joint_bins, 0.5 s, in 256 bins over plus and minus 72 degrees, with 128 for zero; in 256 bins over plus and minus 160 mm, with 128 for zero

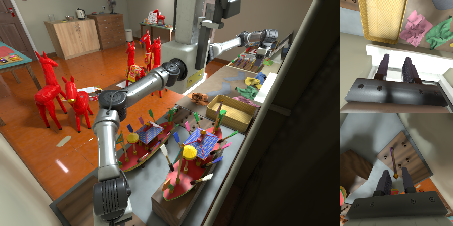R joints 69 93 -77 58 -90 83 -4, 290 -837 975, -6 -9 -99, -50 -86 10, 28. L joints 113 69 -86 123 111 -106 57, 380 331 1170, 0 0 -100, 0 100 0, 34. Torso joints 322. Base. Camera 509 -897 1552, -44 65 -62, 81 59 4

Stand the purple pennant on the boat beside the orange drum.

128 128 128 128 128 128 128 0 128 128 128 128 128 128 128 93 128 128 128 128
